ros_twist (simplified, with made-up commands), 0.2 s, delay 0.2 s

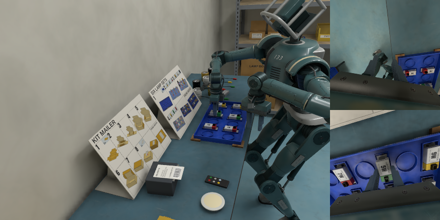R 405 -57 841, 0 0 -100, -40 -92 0, 32. L 310 335 973, 0 0 -100, 70 -71 0, 39. Base. Camera 649 1305 1605, 3 -88 -47, -100 1 -10

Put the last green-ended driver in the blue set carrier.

right_twist: {linear: {x: 0.001, y: 0.001, z: -0.025}, angular: {x: 0.00, y: 0.00, z: 0.00}}
right_gripper: {position: 0.026}
left_twist: {linear: {x: 0.000, y: 0.000, z: 0.000}, angular: {x: 0.00, y: 0.00, z: 0.00}}
left_gripper: {position: 0.039}
cmd_vel: {linear: {x: 0.000, y: 0.000}, angular: {z: 0.00}}
